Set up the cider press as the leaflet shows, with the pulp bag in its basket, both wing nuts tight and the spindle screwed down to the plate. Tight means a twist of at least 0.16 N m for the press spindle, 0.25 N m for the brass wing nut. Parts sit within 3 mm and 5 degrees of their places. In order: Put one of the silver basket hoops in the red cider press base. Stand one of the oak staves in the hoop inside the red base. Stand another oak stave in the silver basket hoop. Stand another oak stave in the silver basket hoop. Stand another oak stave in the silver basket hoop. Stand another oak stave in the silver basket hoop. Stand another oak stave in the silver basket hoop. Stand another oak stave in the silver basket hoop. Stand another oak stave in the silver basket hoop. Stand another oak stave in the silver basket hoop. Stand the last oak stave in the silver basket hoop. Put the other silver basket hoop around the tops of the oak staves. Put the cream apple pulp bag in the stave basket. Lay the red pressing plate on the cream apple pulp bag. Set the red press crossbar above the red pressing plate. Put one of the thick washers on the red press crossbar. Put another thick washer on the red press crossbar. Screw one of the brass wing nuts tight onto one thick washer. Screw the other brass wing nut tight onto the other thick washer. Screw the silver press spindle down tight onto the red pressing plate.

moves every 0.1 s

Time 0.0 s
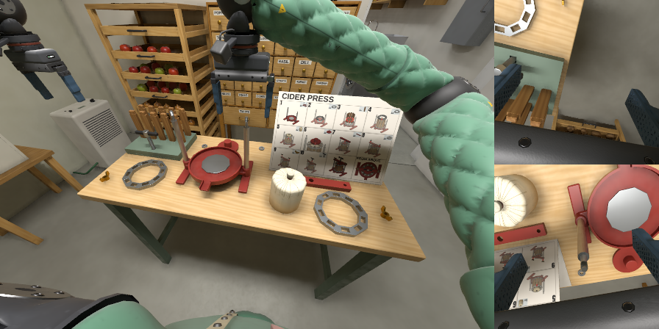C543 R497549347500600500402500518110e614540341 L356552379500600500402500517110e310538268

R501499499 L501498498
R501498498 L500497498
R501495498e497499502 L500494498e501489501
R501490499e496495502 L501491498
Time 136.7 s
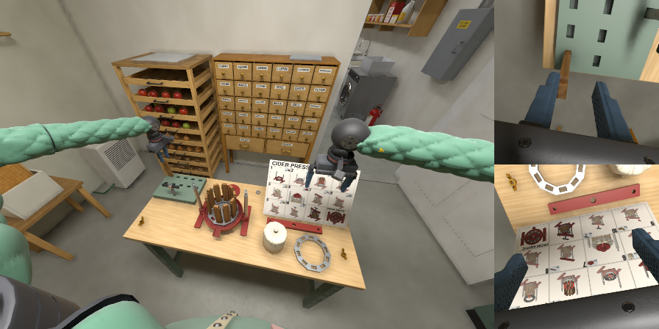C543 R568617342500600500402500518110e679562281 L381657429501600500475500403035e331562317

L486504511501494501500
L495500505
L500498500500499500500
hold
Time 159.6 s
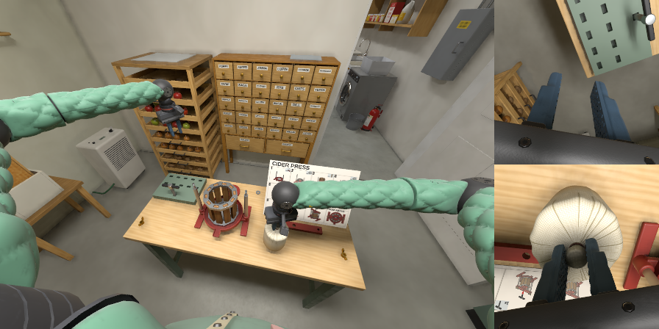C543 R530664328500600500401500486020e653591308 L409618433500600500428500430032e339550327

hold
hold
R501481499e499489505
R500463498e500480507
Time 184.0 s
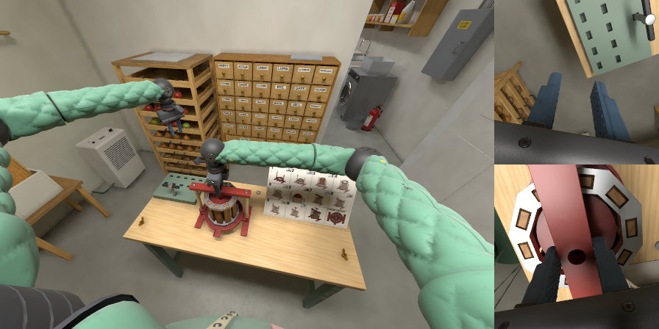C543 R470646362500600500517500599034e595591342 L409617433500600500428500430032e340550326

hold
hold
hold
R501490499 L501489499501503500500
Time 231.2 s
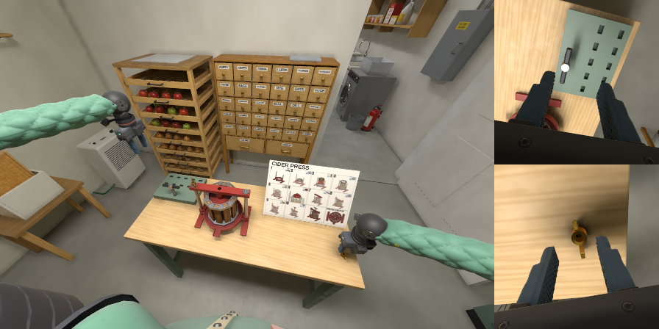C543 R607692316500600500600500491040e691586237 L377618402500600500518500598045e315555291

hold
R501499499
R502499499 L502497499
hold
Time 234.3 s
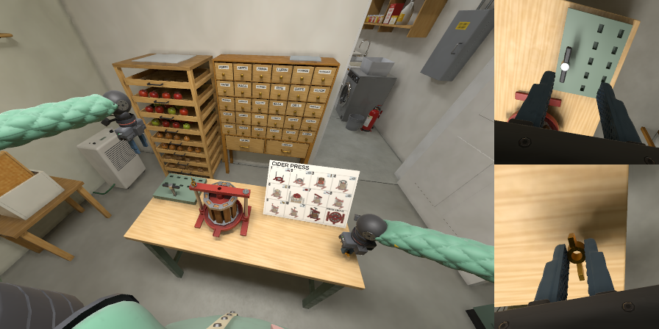C543 R607694316500600500600500491018e690586236 L377618402500600500518500598045e315555291

R486491505500498500500e496504517
R471481510500495500500e492508529
R461475515500493499500e490511537
R457473516500492500500e487512541
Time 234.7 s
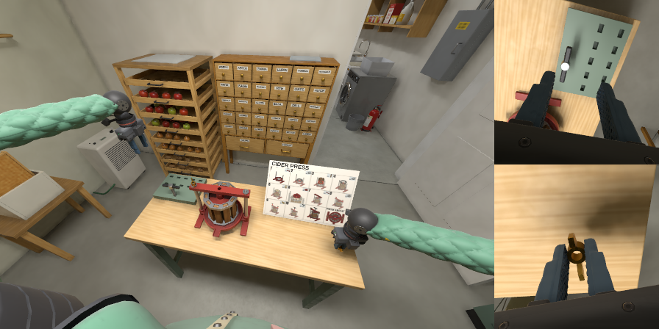C543 R597688320500600500600500497018e688589245 L377618402500600500518500598045e315555291

R454472517500492500500e486510545
R454471517500492500500
R455472517500492500500
R455472516500491501500
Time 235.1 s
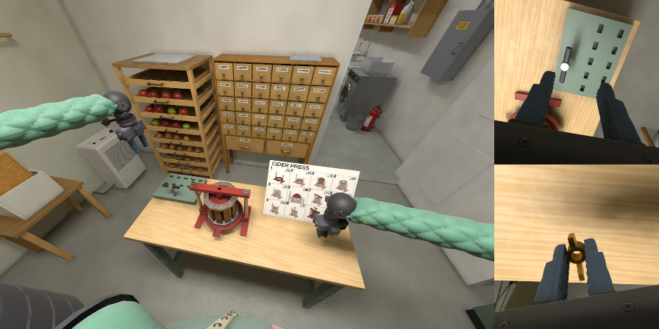C543 R577676328501600500600499509018e682593263 L377618401500600500518500598045e315555291

R454472516500491501500
R455472517500492500500e474504551
R456472517500492500500e471501552
R456472517500492500500e469501550
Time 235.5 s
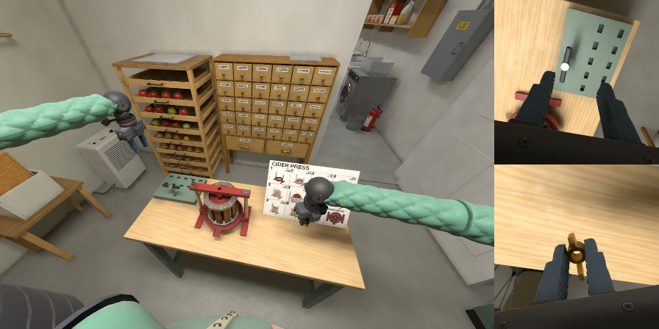C543 R558664336500600500598500522018e672595283 L378618401500600500518500598045e315555290

R454471516500492500500e466500550
R455471516501492501500e465497547
R455472516501492501500
R455472516500492500500
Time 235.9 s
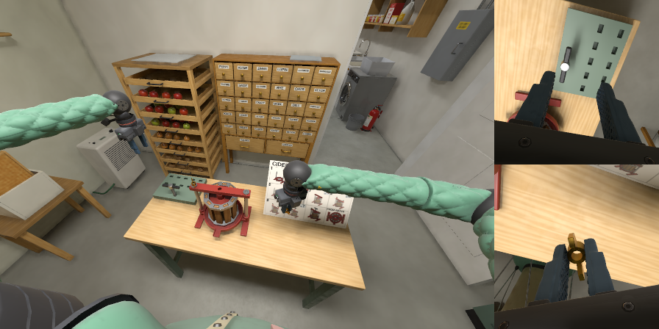C543 R538652343500600500594500534018e658594303 L378618401500600500518500598045e316555290

R455471517500492500500
R455471517500492501500
R455471517500492501500
R455472516500492500500e455487538
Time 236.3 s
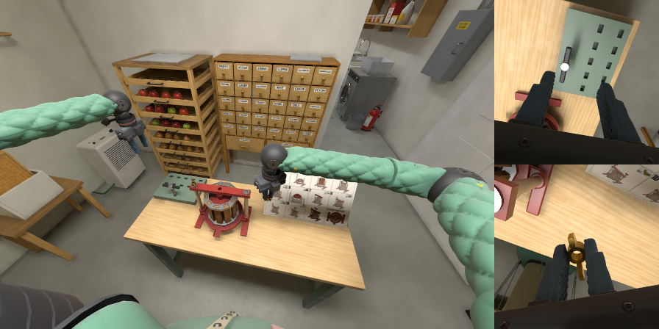C543 R519641351500600499590501545018e641591320 L378618401500600500518500598045e316555290

R457472516501492500500
R460474514501492500500
R470480510500494501500
R479485507500496501500
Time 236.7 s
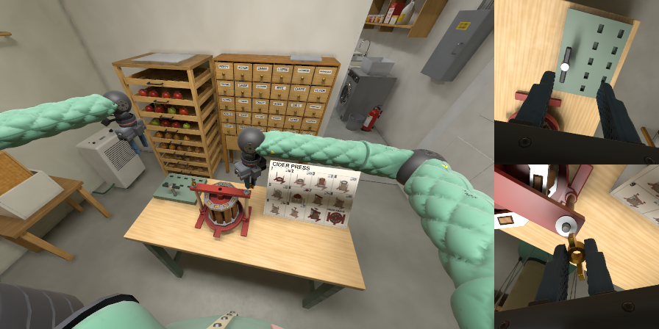C543 R503631356500600500584500554018e626585332 L378619401500600500518500598045e316555290

R490492504
R497496500
hold
hold
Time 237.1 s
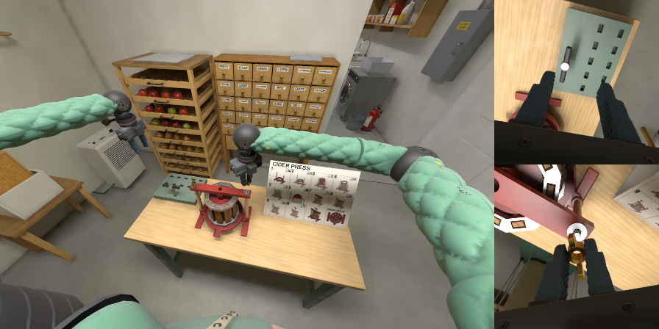C543 R499629358499600500583501555018e623584334 L379618400500600500518500598045e316555290

R501502498
R501505497
R501507497
R501507498
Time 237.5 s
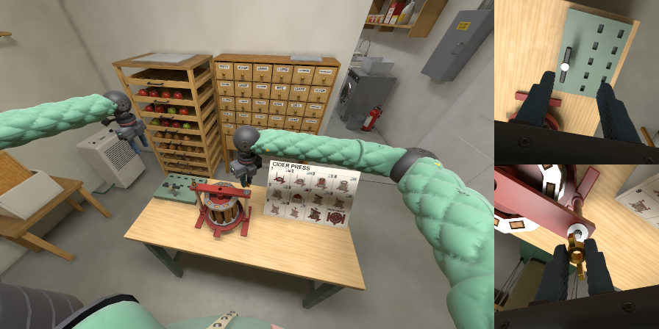C543 R499631358499600500583501555018e623585333 L378618401500600500518500598045e316555290

R502508498
R502508499
R501508499
R500508498
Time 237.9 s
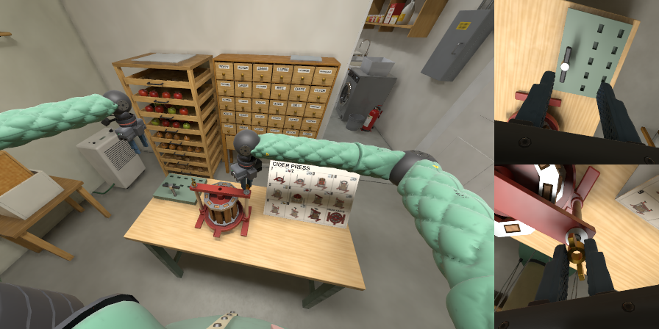C543 R499635358499600500583501555018e623588333 L378618401500600500518500598045e316555290

R500507498
R501507499
R501507499
R501506499
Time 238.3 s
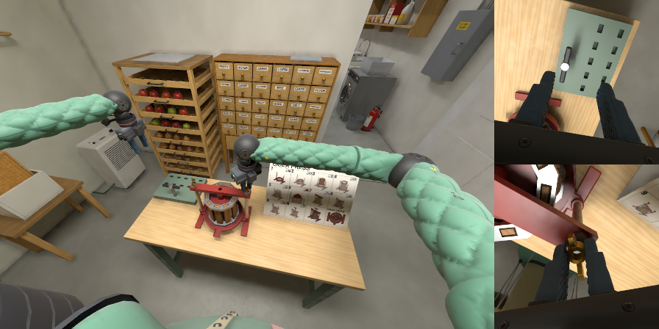C543 R499639358499600500583501555018e623590332 L378618401500600500518500598045e316555290

R501503499
R501500499500504500500
R501500499500523500500
R501500499500543500500
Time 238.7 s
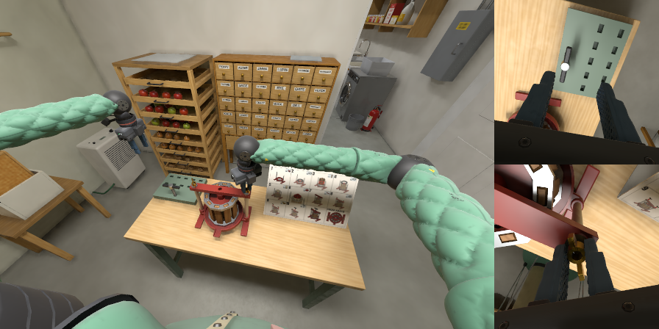C543 R499640358500600500590500543018e623591332 L378618401500600500518500598045e316555290

R501500499500553500500
R501500499500555500500
R501500499500556500500
R501500499500556500500e494518497
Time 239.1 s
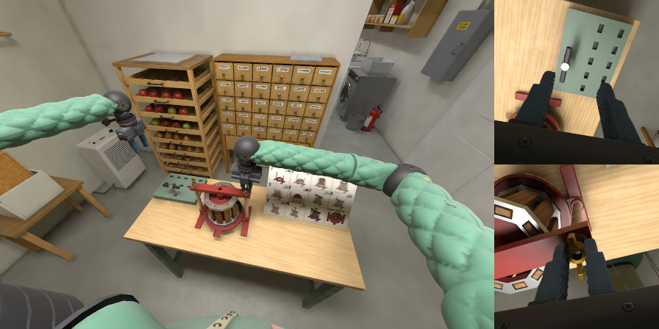C543 R500640358500600500594500466018e622599330 L378618401500600500518500598045e316555290

R500500499500556500500
R500500499500553500500
R500500499500532500500
R500500499500511500500
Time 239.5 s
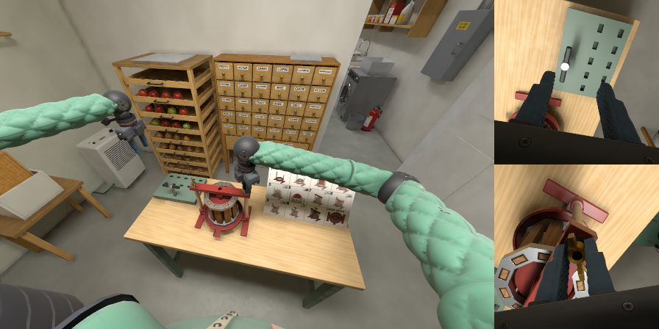C543 R499640358500600500553500415018e620605328 L378618401500600500518500598045e316555290

hold
hold
R500500499500501500530
hold
hold
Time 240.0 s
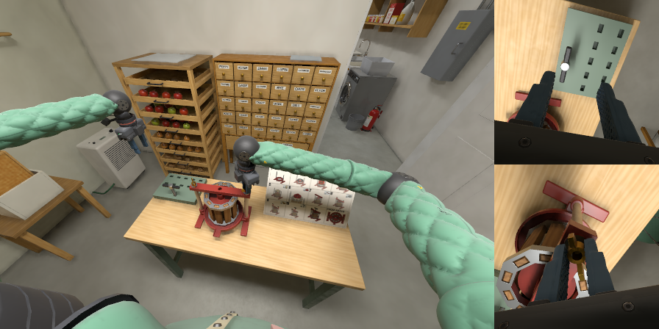C543 R499640358500600500549500413018e620605328 L378618401500600500518500598045e316555290

hold
hold
hold
R497497498
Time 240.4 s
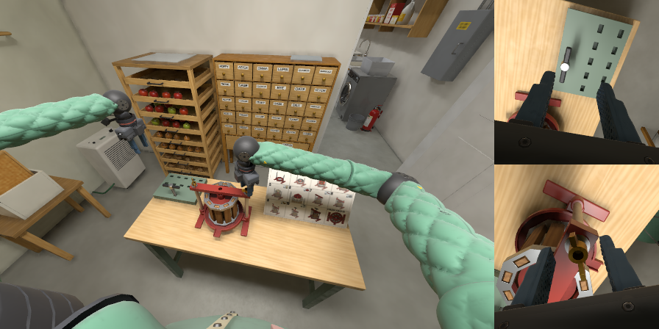C543 R500640358500600500549500413048e621605328 L379618401500600500518500598045e316555290

R487496498
R481496499500497501500
R483497499500491501500
R485498503500488500500
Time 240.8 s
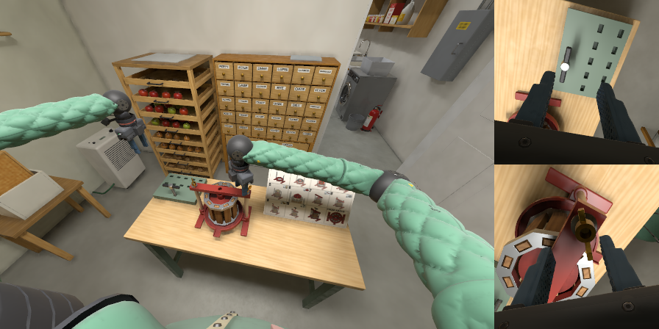C543 R493639358500600500554500416048e615605331 L378618401500600500518500598045e316555290

R485499509500487500500
R488499512500488500500
R494498511501488500500
R503498512501487500500
